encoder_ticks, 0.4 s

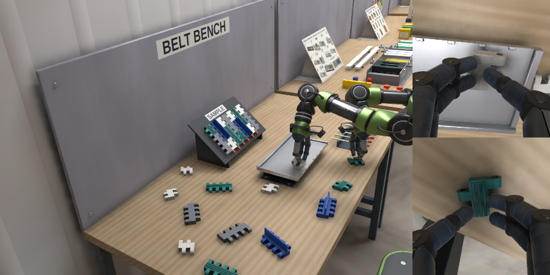R joints -28 -1 97 40 -100 88, 375 12 861, 0 0 -100, 59 -81 0, 16, tips 0 -17 145, 12 16 147, -12 16 147. L joints -9 12 89 -41 -104 -91, 537 217 910, 0 0 -100, 2 100 0, 6, tips 0 10 145, 12 -13 147, -12 -13 147. Torso joints 719. Base. Camera 97 1408 1641, 53 -72 -45, -83 -55 -8
1733,2041,3148,2504,911,3046,16,0,-17,145,12,16,147,-12,16,147,1943,2189,3063,1583,864,1009,6,0,10,145,12,-13,147,-12,-13,147,719,0,0,2048

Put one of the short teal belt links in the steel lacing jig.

1734,2041,3129,2502,926,3032,0,0,-9,145,12,8,147,-12,8,147,1942,2187,3041,1587,882,1026,0,0,-6,137,12,1,141,-12,1,141,719,0,0,2048
